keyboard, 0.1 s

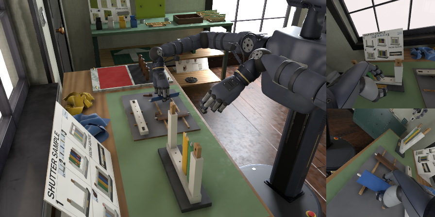R 2 680 1210, -2 100 8, 26 8 -96, 7, tips 16 40 121, 23 61 124, 6 63 124, -10 40 59, -21 40 53. L 151 479 787, -32 90 28, 75 5 66, 27, tips 15 -26 124, 23 -68 126, 6 -68 126, -10 -41 65, -21 -40 59. Base. Camera 718, 0 52 85, 100 0 0

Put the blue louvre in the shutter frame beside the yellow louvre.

R> d2 r9 s6 k1 e1 l1 x7 thumb 1 1 0 little 0 0 -1 L> d3 w12 i1 q4 x1
